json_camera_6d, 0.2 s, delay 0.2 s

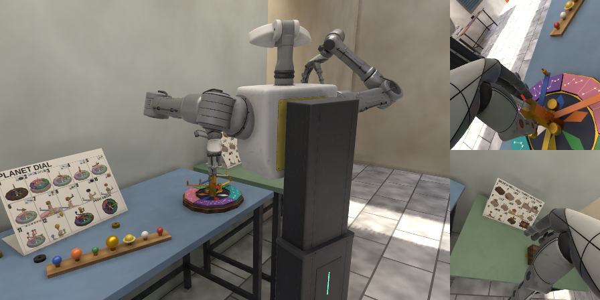R 439 -337 1588, 1 97 26, -54 -21 81, 104, tips 9 -10 133, 25 112 135, 7 113 135, -11 113 131. L -55 98 1452, 6 97 22, -4 -22 97, 32, tips 15 -27 134, 26 -76 136, 7 -73 135, -11 -46 61. Base. Camera 611, -1 -97 -26
{"right": {"position": [0.439, -0.337, 1.588], "rotation": [-0.841, 0.149, -0.521, -0.542, -0.208, 0.815], "gripper": 0.104, "thumb": [0.009, -0.010, 0.133], "index": [0.025, 0.112, 0.135], "middle": [0.007, 0.113, 0.135], "ring": [-0.011, 0.113, 0.131]}, "left": {"position": [-0.055, 0.098, 1.452], "rotation": [-0.997, 0.070, -0.030, -0.044, -0.219, 0.975], "gripper": 0.032, "thumb": [0.015, -0.027, 0.134], "index": [0.026, -0.076, 0.136], "middle": [0.007, -0.073, 0.135], "ring": [-0.011, -0.046, 0.061]}, "base": [0.000, 0.000, 0.000]}

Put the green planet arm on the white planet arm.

{"right": {"position": [0.439, -0.337, 1.588], "rotation": [-0.841, 0.150, -0.520, -0.542, -0.208, 0.815], "gripper": 0.104, "thumb": [0.009, -0.010, 0.133], "index": [0.025, 0.112, 0.135], "middle": [0.007, 0.113, 0.135], "ring": [-0.011, 0.113, 0.131]}, "left": {"position": [-0.055, 0.098, 1.452], "rotation": [-0.997, 0.069, -0.030, -0.044, -0.218, 0.975], "gripper": 0.041, "thumb": [0.014, -0.023, 0.134], "index": [0.026, -0.080, 0.135], "middle": [0.007, -0.079, 0.135], "ring": [-0.011, -0.044, 0.071]}, "base": [0.000, 0.000, 0.000]}
